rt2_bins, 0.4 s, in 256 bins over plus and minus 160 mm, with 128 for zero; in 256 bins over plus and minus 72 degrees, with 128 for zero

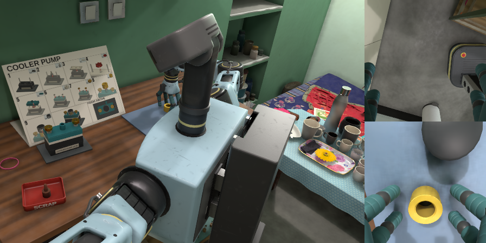R 400 -612 30, 0 -1 -100, -92 40 0, 57, tips 18 -37 131, 19 37 131, -19 37 131, -19 -37 131. L 337 470 221, 0 0 -100, 0 -100 0, 112, tips 19 66 131, 19 -66 131, -19 -66 131, -19 66 131. Base. Camera -160 576 811, 32 -78 -55, -89 -44 11

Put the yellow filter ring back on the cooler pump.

0 128 128 125 128 128 128 125 128 128 128 128 128 128 128 128 128 128 128 128 128 128 128 128 128 128 0 128 128 128 128 128 128 128 128 128 128 128 128 128 128 128
